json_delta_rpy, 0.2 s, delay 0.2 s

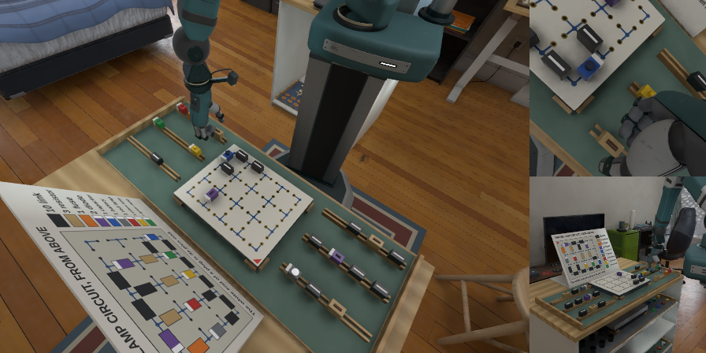R 342 -262 74, -59 13 -80, 78 -17 -60, 17, tips 16 38 124, 22 69 99, 5 72 105. Base. Camera 785 68 599, -53 -20 -83, -43 90 5

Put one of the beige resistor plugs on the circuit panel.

{"arm": {"position": {"x": -0.2, "y": -0.8, "z": -10.2}}}
